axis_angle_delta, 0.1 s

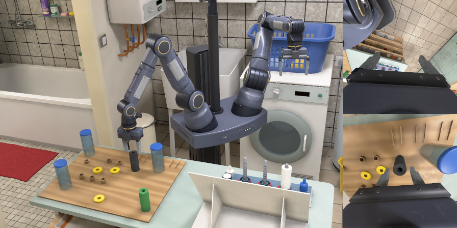R 90 -538 120, 0 0 -100, 76 65 0, 56. L 247 280 353, 17 -11 -98, 56 83 0, 110. Base. Camera 1595 -1024 1125, -80 37 -47, 46 89 -8

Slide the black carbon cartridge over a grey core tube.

right position: -0.1 0.0 -2.4; rotation: -0.14 0.90 -0.40 0.1
left position: 0.0 0.0 0.0
base: 0.0 0.0 0.0
